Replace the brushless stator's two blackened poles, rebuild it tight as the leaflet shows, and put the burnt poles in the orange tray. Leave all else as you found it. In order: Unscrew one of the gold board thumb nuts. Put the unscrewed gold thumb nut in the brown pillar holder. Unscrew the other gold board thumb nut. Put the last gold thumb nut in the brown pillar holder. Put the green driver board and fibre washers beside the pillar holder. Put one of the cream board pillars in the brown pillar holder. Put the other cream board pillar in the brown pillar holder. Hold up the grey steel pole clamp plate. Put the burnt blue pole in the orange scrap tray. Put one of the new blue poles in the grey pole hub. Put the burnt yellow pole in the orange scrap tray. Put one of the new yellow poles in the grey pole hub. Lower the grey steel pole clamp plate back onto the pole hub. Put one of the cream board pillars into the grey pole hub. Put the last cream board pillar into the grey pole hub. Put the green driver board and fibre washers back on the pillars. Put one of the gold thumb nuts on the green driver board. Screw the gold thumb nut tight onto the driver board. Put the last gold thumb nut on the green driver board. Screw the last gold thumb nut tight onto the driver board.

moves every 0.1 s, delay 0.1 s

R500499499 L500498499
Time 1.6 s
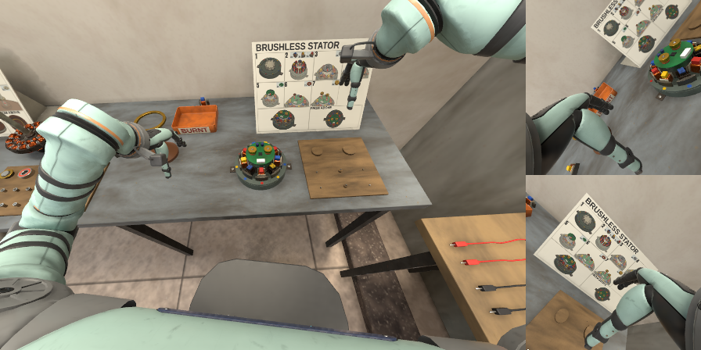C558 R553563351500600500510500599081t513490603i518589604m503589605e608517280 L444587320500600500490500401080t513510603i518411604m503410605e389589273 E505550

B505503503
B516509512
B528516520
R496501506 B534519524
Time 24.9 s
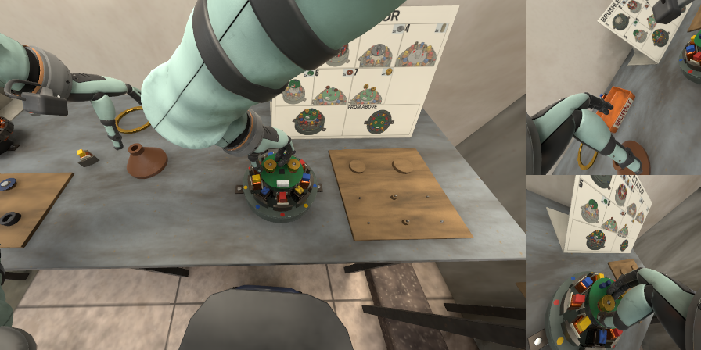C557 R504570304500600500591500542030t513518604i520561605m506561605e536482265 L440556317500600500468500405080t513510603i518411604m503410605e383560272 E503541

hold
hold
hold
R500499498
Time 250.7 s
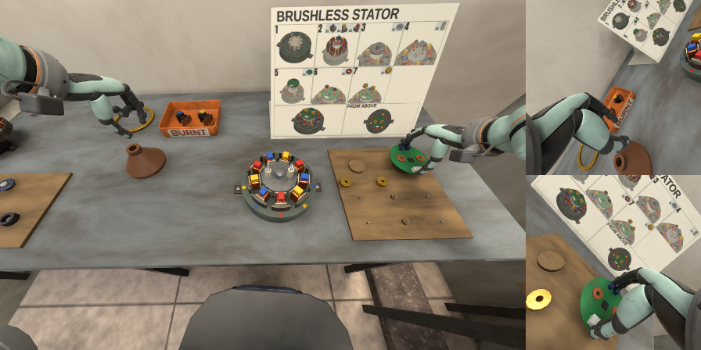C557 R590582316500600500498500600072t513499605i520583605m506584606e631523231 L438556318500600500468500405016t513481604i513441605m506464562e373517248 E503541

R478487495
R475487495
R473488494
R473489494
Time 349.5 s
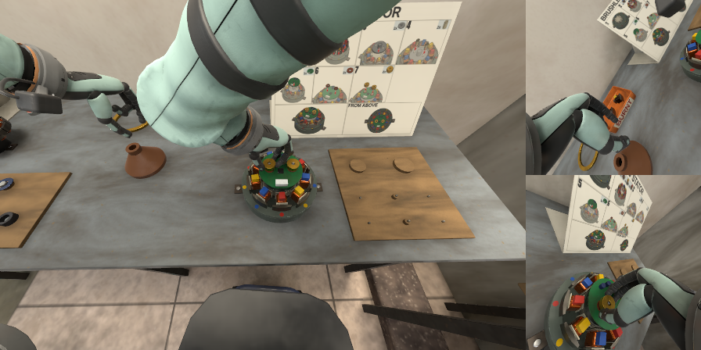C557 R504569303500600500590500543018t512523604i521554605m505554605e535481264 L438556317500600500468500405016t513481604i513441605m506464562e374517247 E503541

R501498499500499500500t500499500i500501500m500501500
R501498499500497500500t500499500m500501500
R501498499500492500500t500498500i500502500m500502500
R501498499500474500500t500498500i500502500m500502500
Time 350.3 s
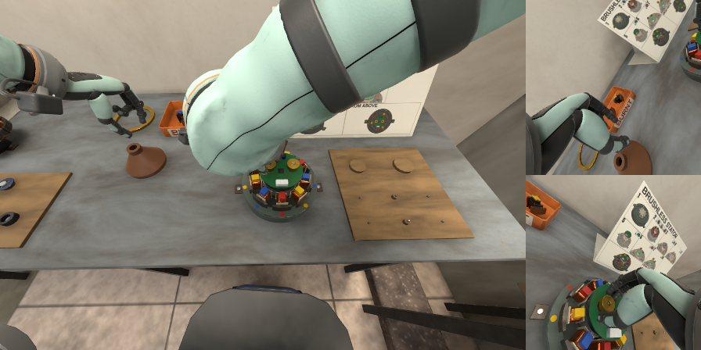C557 R504569303500600500532500595029t512518605i521559605m505559605e557482271 L438556317500600500467500405016t513481604i513441605m506464562e374517248 E503541

R501499499500447501500i500501500
R501499499500447501500
R501499499500447501500i499501500
R502499499500447500500t501500500
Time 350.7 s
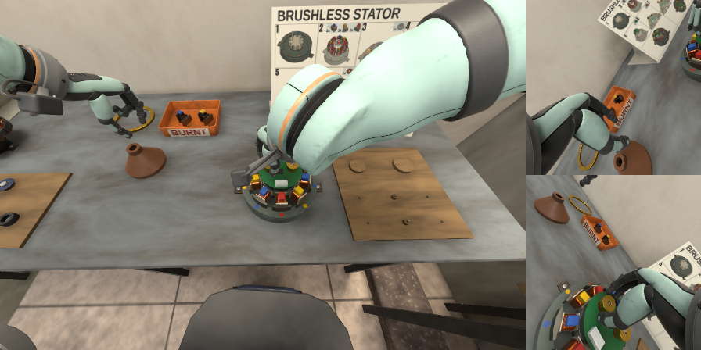C557 R503569303501600499453501589030t512518605i520560605m505560605e583496278 L438556317500600500468500405016t513481604i513441605m506464562e374517247 E503541

R502499499500447500500
R501499500500449501500
R501499501499450501500
R500498501499448501500
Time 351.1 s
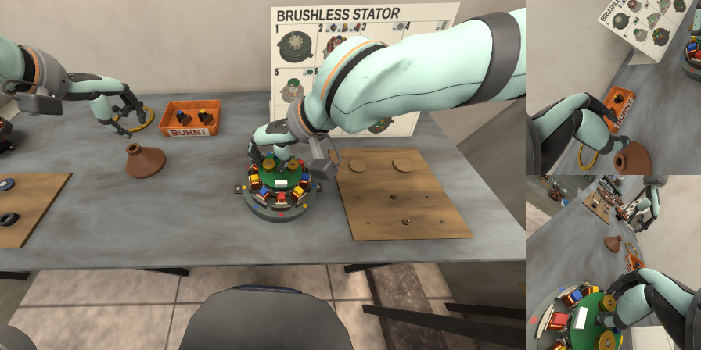C557 R504569303502600501404502529030t513517605i520561605m505560605e595511280 L438556317500600500468500405016t513481604i513441605m506464562e373517247 E503541

R500499500499447501500
R500499499498447501500
R500499498498447501500
R500499498499453501500
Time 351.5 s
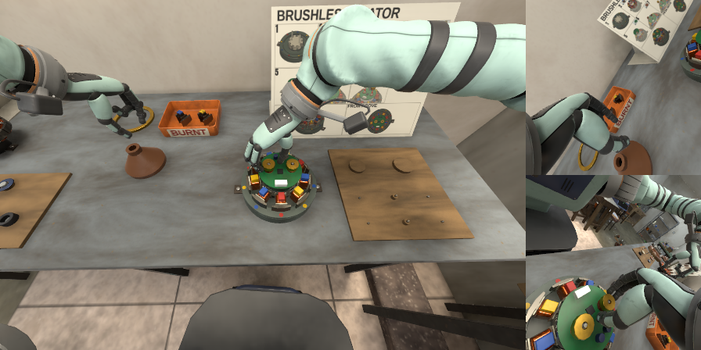C557 R504569303500600501413501451030t513517605i520561605m505560605e589527289 L438556317500600500468500405016t513481604i513441605m506464562e373517247 E503541

R499498498499459500500
R499498497499464499500e466535515
R500499498500479500500e477539511
R501500500500493500500
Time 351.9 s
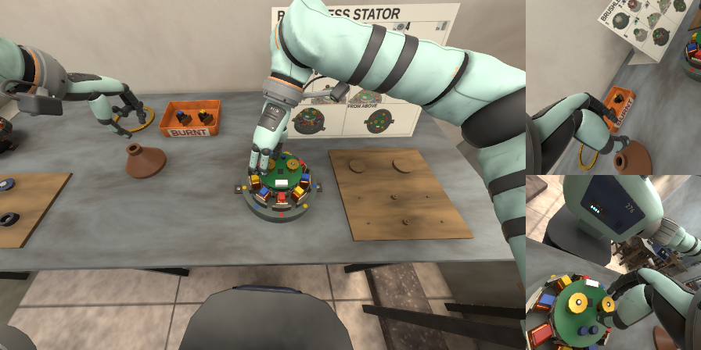C557 R503569303500600500445500416030t513517605i520561605m505560605e580535294 L438556317500600500468500405016t513481604i513441605m506464562e374517247 E503541

hold
hold
R501499498
hold
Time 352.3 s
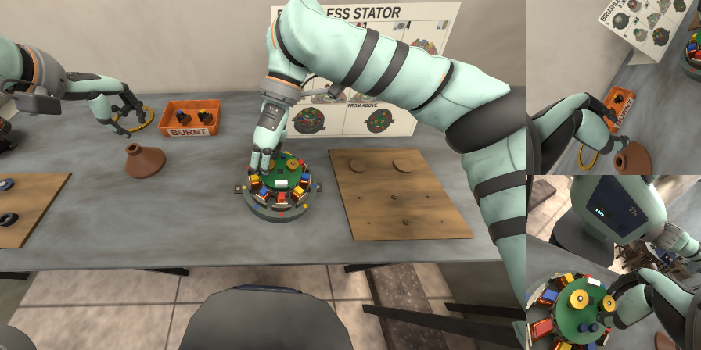C557 R504569303500600500448500415030t513517605i520561605m505560605e578539295 L438556317500600500468500405016t513481604i513441605m506464562e374517247 E503541

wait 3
Rt500503500i500498500m501497500
R501499498500501500500t500506500i500496500m501495500
hold
R501499499500501500500t500505500i500496500m500495500
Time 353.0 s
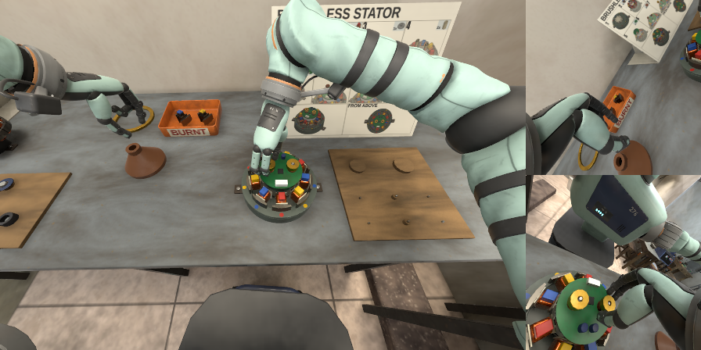C557 R504569303500600500447500415026t513520605i520559605m506558605e578539295 L438556317500600500468500405016t513481604i513441605m506464562e374517247 E503541

R501498499500502500500t499500500i500496500m500499500
R501498499500503500500i500496500
R501499499500505500500i500495500
R501499499500511500500t501506499i500499500m500496499
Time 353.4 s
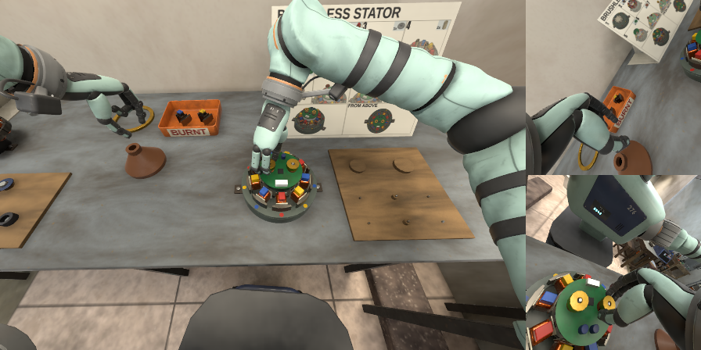C557 R504569303500600500444500417022t512521605i520555605m506556606e579539294 L438556317500600500468500405016t513481604i513441605m506464562e374517247 E503541

R502499500501527500500t501512497i500497499m499493498
R502499500501544500500t502514496i499497498
R502498499500551501500t502514496i499494498m499492497
R501498499500552501500t502514496i499493498
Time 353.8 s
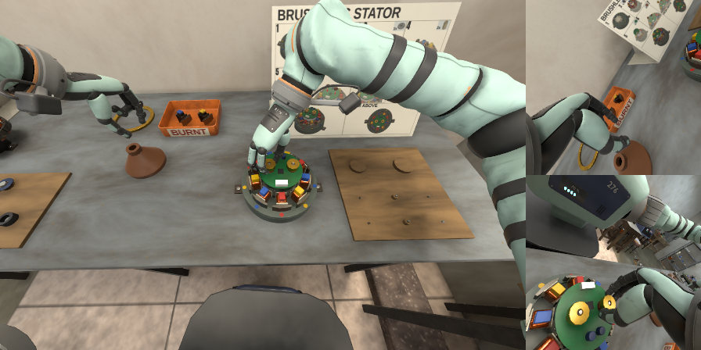C557 R504569303501600500411501454019t513524604i520555605m505556606e591539290 L438556317500600500467500405016t513481604i513441605m506464562e374517247 E503541

R501499499500553501500t502515496i499492498m500490496
R501498499500553501500e516476488
R501498499500552500500
R501498499500552500500m500491497
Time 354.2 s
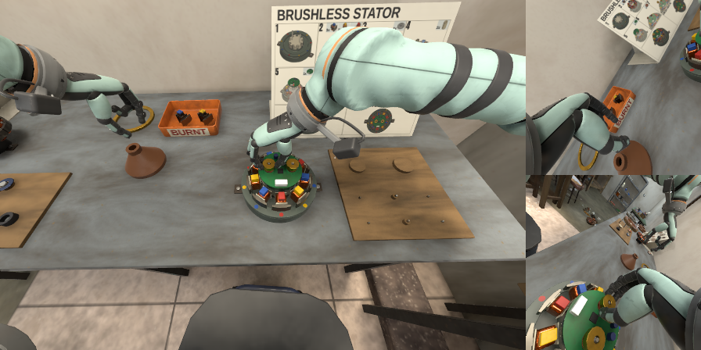C557 R504569303501600499405501532018t513524604i521555605m505555605e597527285 L438556317500600500468500405016t513481604i513441605m506464562e373517247 E503541

R501498499501553500500
R501498498501553500500
R501498498501552500500
R501499499501552500500
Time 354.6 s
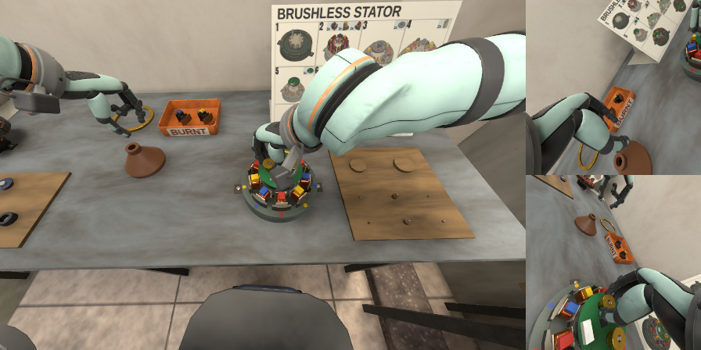C557 R504569303500600499448501586018t514524604i521555605m506555606e590515285 L438555317500600500468500405016t513481604i513441605m506464562e374517247 E503541

R501498499501553499500
R501498499500553499500
R501499499500552499500
R501499498500552499500e440470477
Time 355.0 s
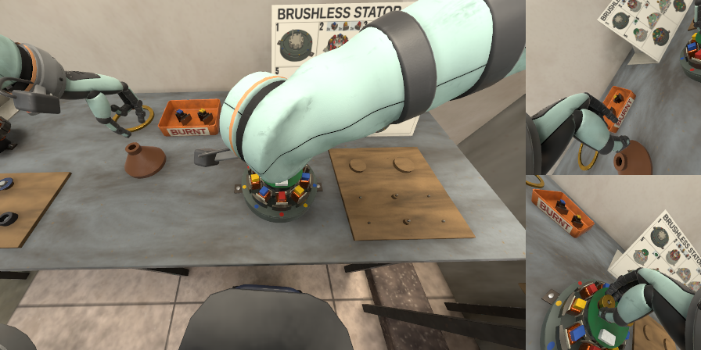C557 R504569303499600499535501594018t514524605i521555605m506554606e561492280 L438556317500600500468500405016t513481604i513441605m506464562e374517247 E503541

R502499498500553498500e431466461
R502499499500549499500e430472454
R501497499501530500500t499516495i498492498m500494498
Re485498491
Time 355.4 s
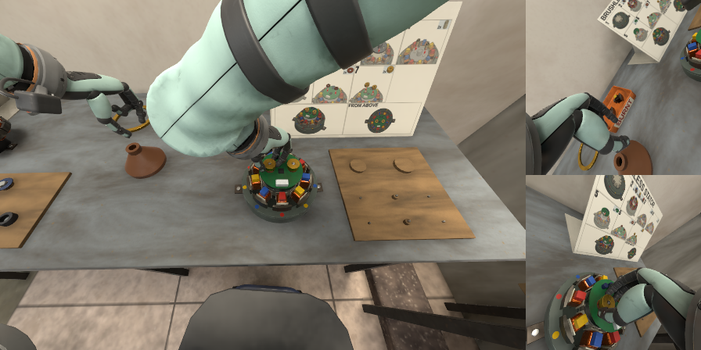C557 R504569303500600499589500545018t514524605i521555605m506554606e537482265 L439556317500600500468500405016t513481604i513441605m506464562e374517248 E503541

hold
hold
R501498498500500500500
hold
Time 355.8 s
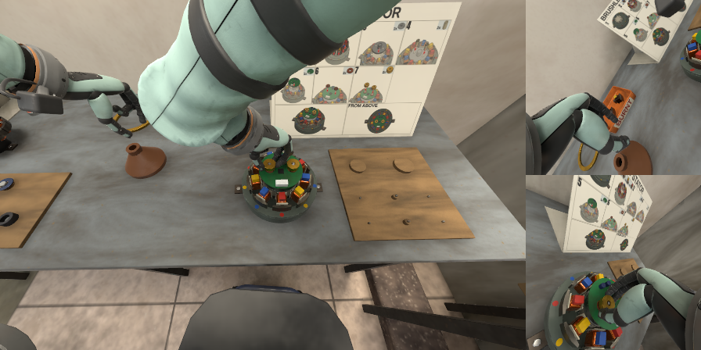C557 R504569303500600499591501542019t513523605i520554605m506554606e535481264 L439556317500600500468500405016t513481604i513441605m506464562e374517247 E503541

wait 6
Rt500516495
Rt500508498i499497499m500497499
R501499499501499500500t500499500i500501500m500501500
R501499499501496500500
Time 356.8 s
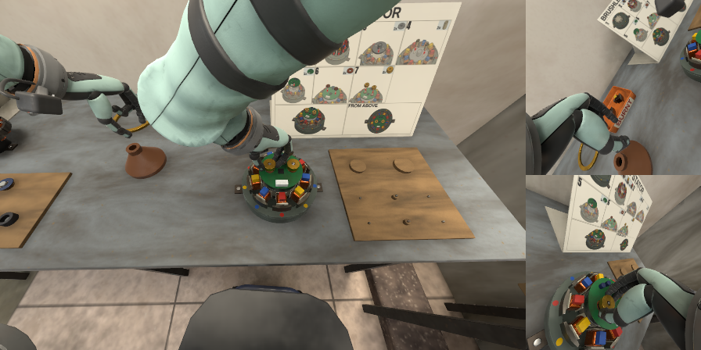C557 R504569303500600500590500543020t513522605i520555605m506555606e535481264 L438556317500600500468500405016t513481604i513441605m506464562e374517247 E503541

R501498499500491500500t500498500i500502500m500502500
R502498499500475500500t500498500i500502500m500502500
R502499499500457500500t500497500i500503500m500503500
R501499499500448500500t500496500i500504500m500505500
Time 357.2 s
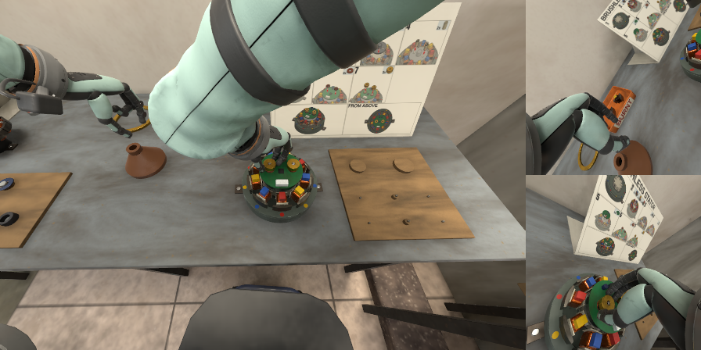C557 R504569303500600500568500574025t513520605i520558605m506557606e544480266 L438556317500600500467500405016t513481604i513441605m506464562e374517247 E503541

R501498499500447501500t499497500e557512522
R501498499500447501500t499499500
R501499499500447501500
R501499499500447501500
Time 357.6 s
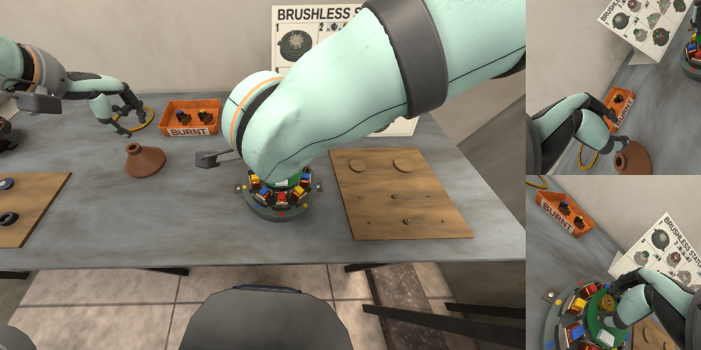C557 R503569303500600499493501600031t513517605i520561605m506561606e570487274 L438556317500600500467500405016t513481604i513441605m506464562e374517247 E503541

R501499499500447501500m500499499
R502499499500447501500
R502499499500447501500
R501498500500448501500
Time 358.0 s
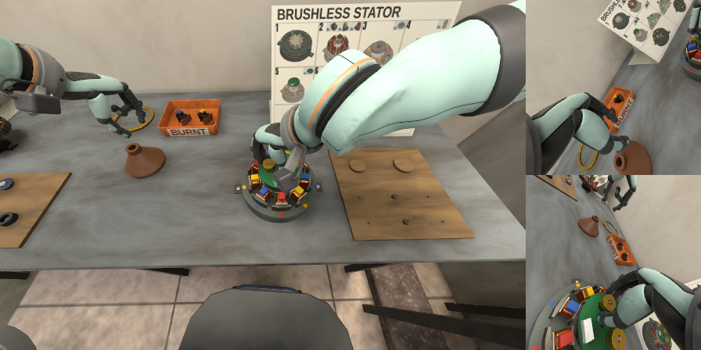C557 R503569302501600500423501563030t512518605i520561605m506560605e592503278 L438556317500600500467500405016t513481604i513441605m506464562e373517247 E503541

R501498501500449501500
R500499501499449501500
R500499500499447501500
R500499499499446501500
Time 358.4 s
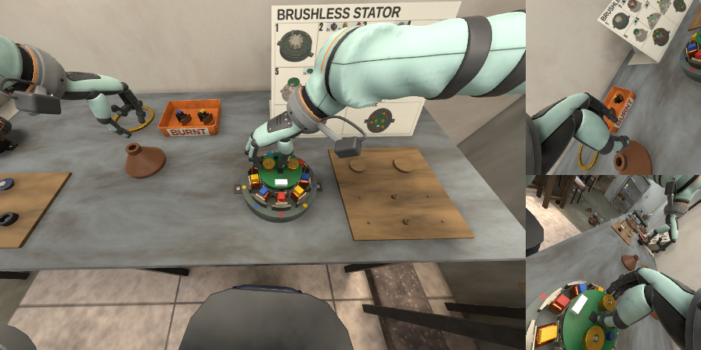C557 R504569303501600501401501490030t512518605i520561605m506560605e595520284 L438556317500600500468500405016t513481604i513441605m506464562e373517247 E503541

R500499498499447501500
R500499498499453500500e467516518
R499498498499459500500
R499498497499464500500e468536515
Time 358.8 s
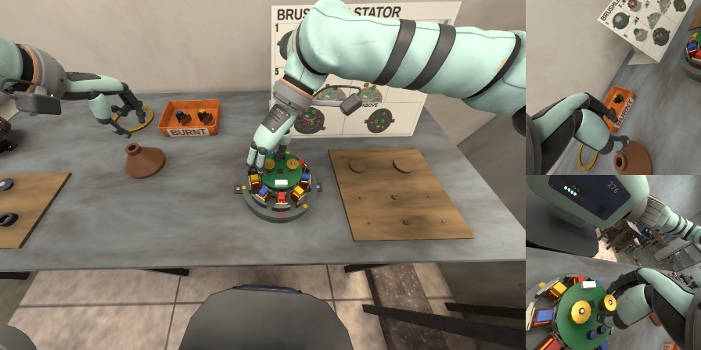C557 R504569303500600500432500427030t512518605i520561605m506560605e583529292 L438556317500600500468500405016t513481604i513441605m506464562e374517247 E503541

R500499498500479500500e477542512
hold
R502499499500499499500
hold
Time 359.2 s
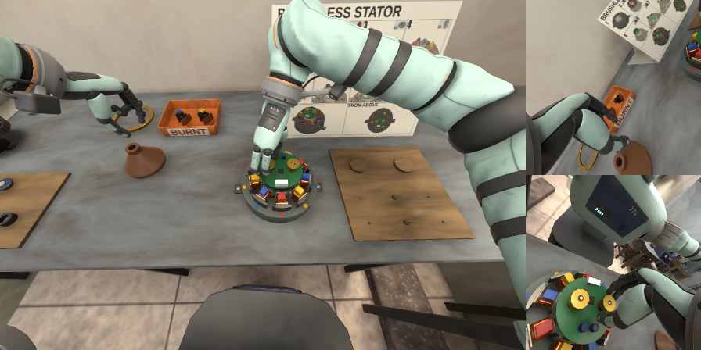C558 R504569303500600500447500415030t512518605i520561605m506560605e578538294 L438556317500600500468500405016t513481604i513441605m506464562e373517247 E503541

hold
hold
hold
Rt500506500i500495500m500496500
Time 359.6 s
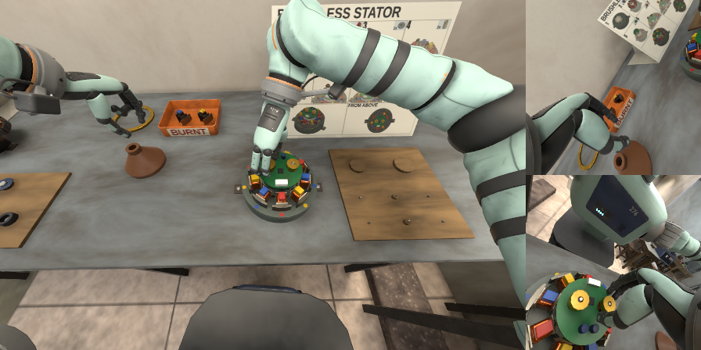C557 R504569303500600500447500415030t512518605i520561605m506560605e578538294 L438556317500600500468500405016t513481604i513441605m506464562e374517247 E503541

hold
R501498499500501500500t500506500i500495500m500496500
Rt500505500i500494500m500495500
R501499499500502500500t500500499i500494500m499500500
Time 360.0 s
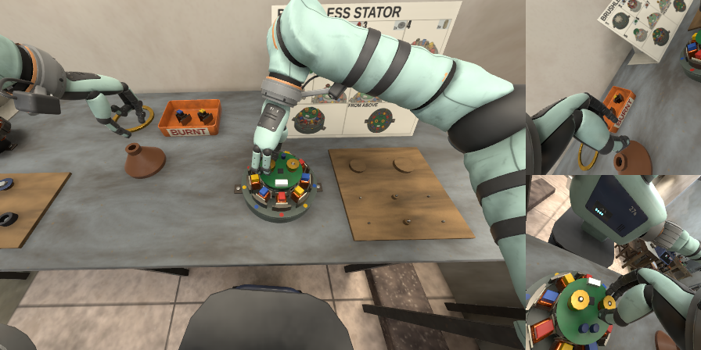C557 R504569303500600500446500416022t513522605i520556605m506557605e578538294 L438556317500600500468500405016t513481604i513441605m506464562e374517247 E503541

R501499499500503500500t500503499i500499500m500499500
R501499499500505500500t501509498i499497499m500497499
R501499499500511501500t502515496i498495498m500494498
R501499499500527500500
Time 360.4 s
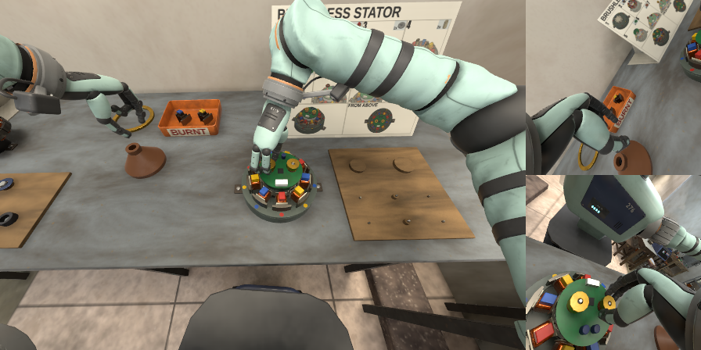C557 R504569303501600500441500420020t512523605i520555606m506556605e579539294 L438556317500600500468500405016t513481604i513441605m506464562e374517247 E503541

R501498499500544500500i499494498
R501498499501551500500i499493498m500494498
R501498499500552501500t501515496i499492498m500493498
R501498499500552501500t501516495i498491497m499492497
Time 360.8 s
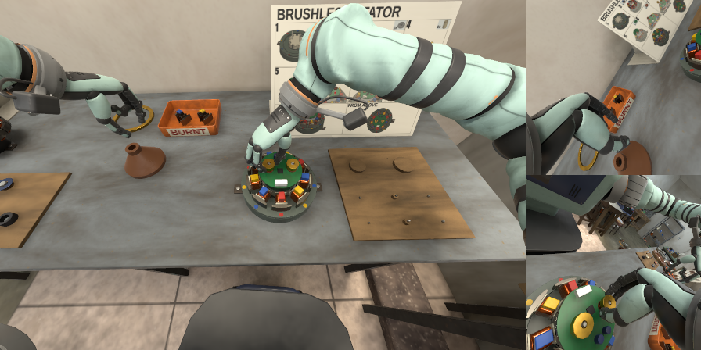C557 R503569303501600500402501482019t513524604i520555606m506556605e594536288 L438556317500600500467500405016t513481604i513441605m506464562e373517247 E503541

R501499499500552501500t501517495m499492497
R501499499501552501500
R501498499501552500500e493471497
R500498500500553500500
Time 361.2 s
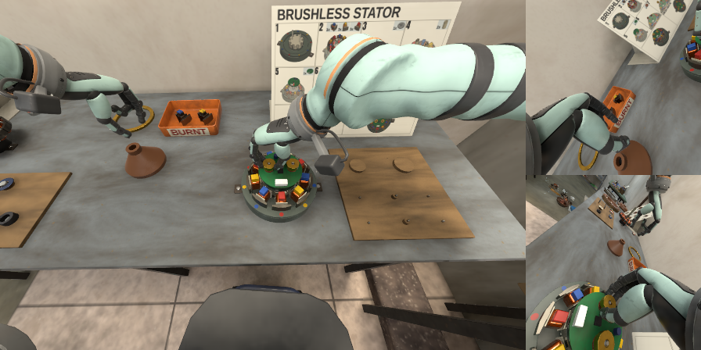C557 R504569303501600500419501558018t512525604i520555605m505556605e597523284 L438556317500600500468500405016t513481604i513441605m506464562e374517247 E503541

R500498500500553500500
R501498500501552500500
R501498500501552500500
R501498500500553500500
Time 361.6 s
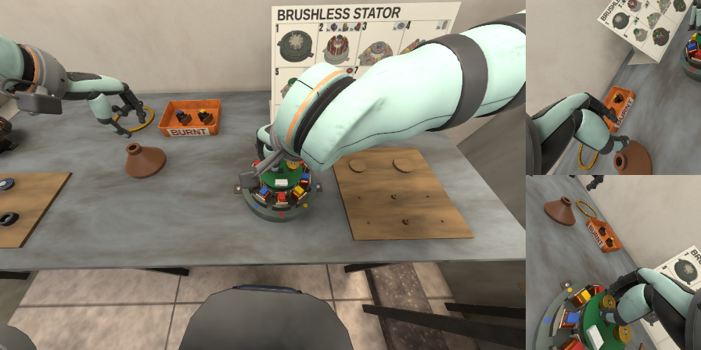C557 R503570303500600499485501599018t513524605i520555605m505555605e580506285 L438556317500600500468500405016t513481604i513441605m506464562e374517248 E503541

R501499500500553500500
R501499499501552499500
R502499499500552499500e440469476
R502499499500552499500e433467462
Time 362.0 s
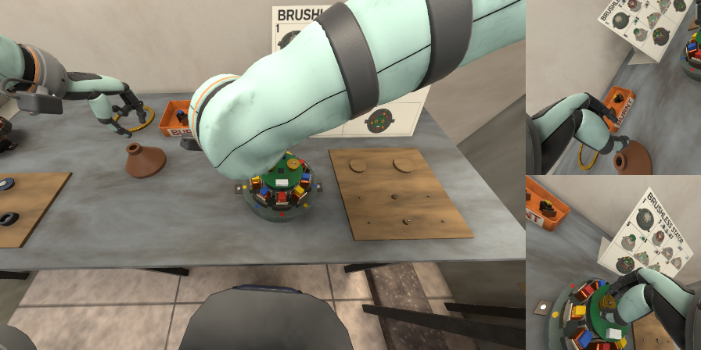C557 R504570303500600499561501579018t513524605i520555605m505555605e554489277 L438556317500600500468500405016t513481604i513441605m506464562e374517248 E503541

R502499499501549499500e432473455
R501498499501530500500e457488471
R501498499501510501500
hold
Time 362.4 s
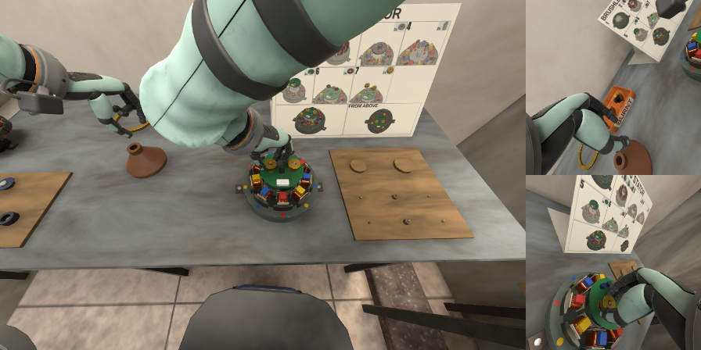C557 R504570303500600500591500542018t512524605i520554605m505555605e536482265 L439556317500600500468500405016t513481604i513441605m506464562e374517248 E503541

R502499499500499500500
R501499499500500500500
hold
hold
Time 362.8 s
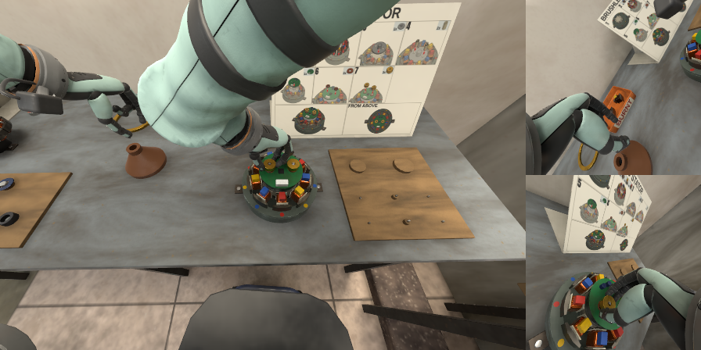C557 R503570303500600500591500542018t512524605i520554605m505555605e535482264 L439556317500600500468500405016t513481604i513441605m506464562e374517248 E503541

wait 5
Rt502517495i499492498m500494498
R501498499500499500500t501508498i500496499m500497499
R502498499500498500500t500499500i500501500m500501500
R502499499500496500500
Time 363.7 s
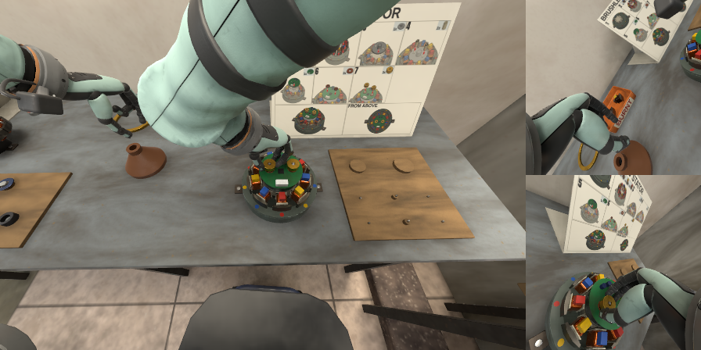C557 R503569303500600500590500543019t512523605i520554605m505555605e535482264 L438556317500600500468500405016t513481604i513441605m506464562e374517248 E503541

R501499498500492500500t500499500i499502500m500502500
R501498499500475500500t500499500i500502500m500502500
R502498499500456500500t500497500i500503500m500504500
R502499499500448500500t500495499i500504500m500505500
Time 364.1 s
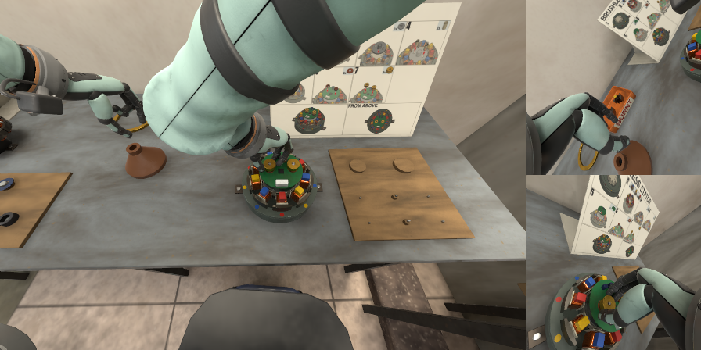C557 R504570303500600500580500560023t512521605i520556605m505557605e540481265 L438556317500600500468500405016t513481604i513441605m506464562e374517247 E503541

R501499498500447501500m500503500
R501499499500447501500t500498500e563521524
R501498499500447501500t501500500m501500500
R501498499500447501500
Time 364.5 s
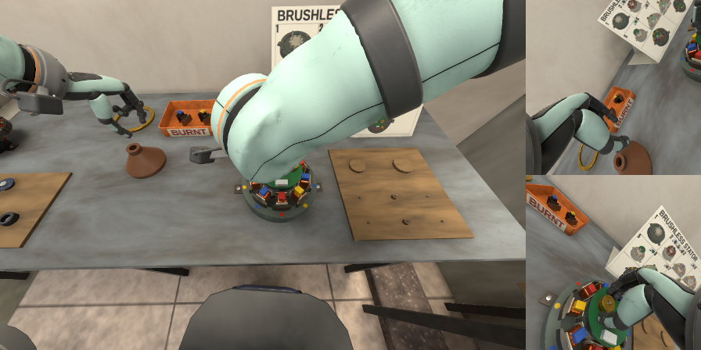C557 R503570303500600499513501599031t512517604i520560605m505561605e563485273 L438556317500600500467500405016t513481604i513441605m506464562e374517248 E503541

R501499499500447501500
R501499499500447501500t500501500
R502499499500447501500
R502499500500448501500
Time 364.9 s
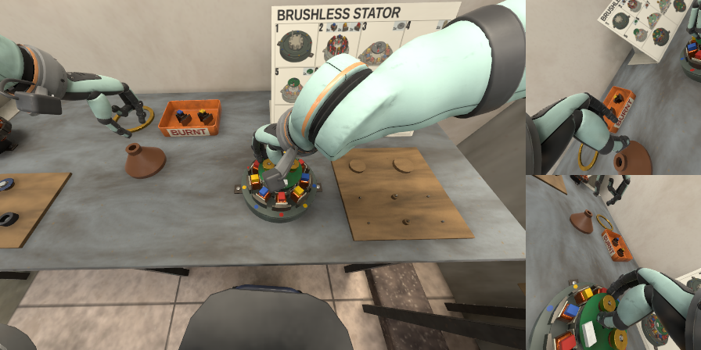C557 R503570303501600499429501571031t513518604i520560605m506561605e591504278 L438556317500600500468500405016t513481604i513441605m506464562e373517247 E503541

R501499501500449501500
R500498501500449501500
R500499500499447501500
R500499499498446501500
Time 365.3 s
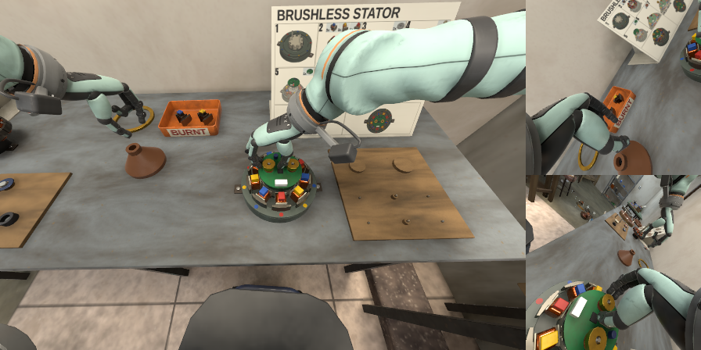C557 R504569303501600501400501500030t513518604i520560605m506561605e595521284 L438556317500600500468500405016t513481604i513441605m506464562e373517247 E503541

R500499498499447501500
R499498498499453500500e469516517
R499498498499459500500
R500498497499465500500e468536515
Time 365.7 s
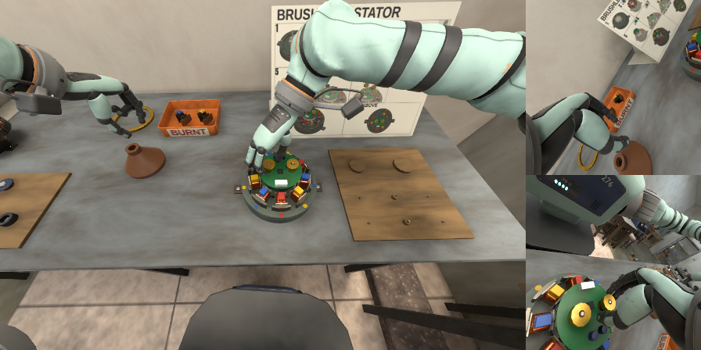C557 R504569303500600500422500437030t513518604i520560605m506561605e586528290 L438556317500600500468500405016t513481604i513441605m506464562e373517247 E503541

R500499498500479500500e477541511
hold
R501499499500499499500
hold
